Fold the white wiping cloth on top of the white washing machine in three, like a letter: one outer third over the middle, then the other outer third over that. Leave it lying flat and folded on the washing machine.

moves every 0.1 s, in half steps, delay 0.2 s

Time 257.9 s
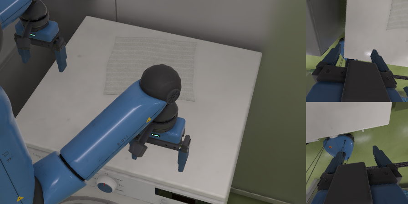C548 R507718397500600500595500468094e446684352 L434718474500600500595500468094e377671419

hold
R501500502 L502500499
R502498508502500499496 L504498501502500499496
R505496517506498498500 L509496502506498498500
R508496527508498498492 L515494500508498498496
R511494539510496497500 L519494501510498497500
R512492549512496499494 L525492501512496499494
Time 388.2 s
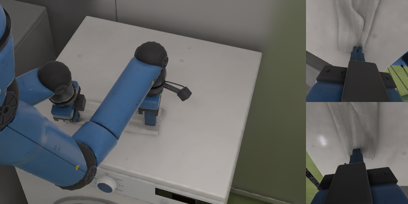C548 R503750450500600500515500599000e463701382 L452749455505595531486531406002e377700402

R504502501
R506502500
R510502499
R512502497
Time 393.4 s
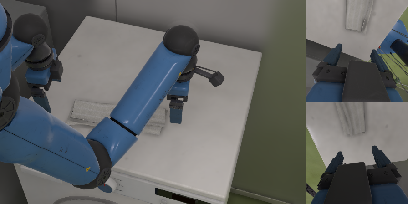C548 R521727446502599515515485598094e472699381 L438728456502599512485512402094e375700407

hold
L500500500
hold
hold
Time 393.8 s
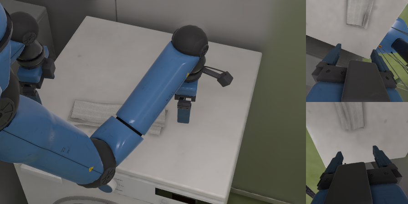C548 R525725445503599517515483597094e473699382 L434726456503599513485513402094e373701406

hold
R503494497502500499500 L496494501504500499500
R509490495504500499500 L493490504506500500500
R515482496508500500500 L484482509510500499500
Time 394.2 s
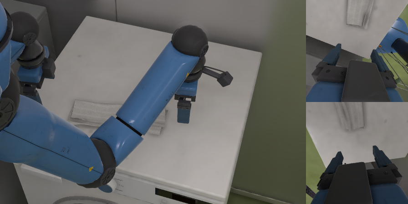C548 R525725445503598517515483597094e473699381 L435726456502599513485514402094e373701406

R522474496512500499500 L476474511516500498500
R527466492516500498500 L466464514520500497500
R531460491518500497500 L461460517522500498500
R533456491518500497500 L460456520526500497500
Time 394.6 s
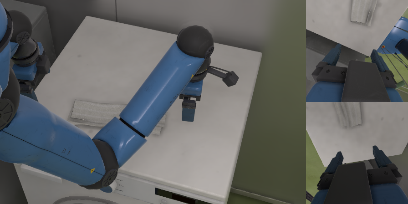C548 R528721445503597523515477596094e475699380 L431723458504598521485522404094e371702405

R535456492518500497500 L460456520526500497500
R535458492518500497500 L459458518526500497500
R533460493518500497500 L463460517524500497500
R529464492516500498500 L466466514520498497500
